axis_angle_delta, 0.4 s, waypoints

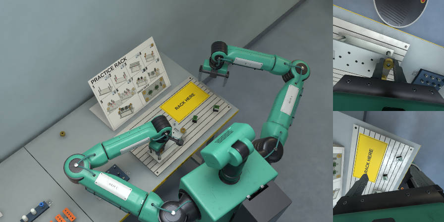R 513 -327 193, 0 1 -100, -76 -65 -1, 110. L 388 70 92, 0 0 -100, -33 95 0, 24. Base. Camera -269 593 1616, 44 -36 -82, -59 -81 4

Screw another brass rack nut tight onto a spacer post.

right position: 0.0 0.1 0.0
left position: 0.0 0.0 -0.1; rotation: 0.00 0.00 -1.00 45.0; gripper: 0.0
base: -0.1 0.0 0.0
